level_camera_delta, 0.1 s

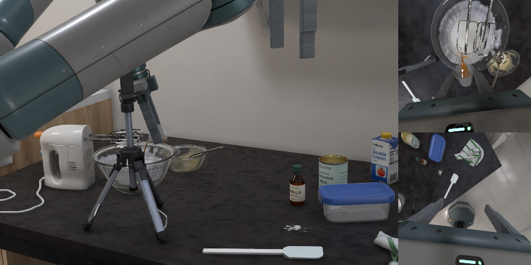R 154 159 1109, 0 100 0, 24 0 -97, 128. L -131 462 1641, 28 96 0, 0 0 100, 52. Camera 620, -1 27 96, 100 4 0

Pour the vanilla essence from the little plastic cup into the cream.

R500500500500500500500 L498498501500498493498
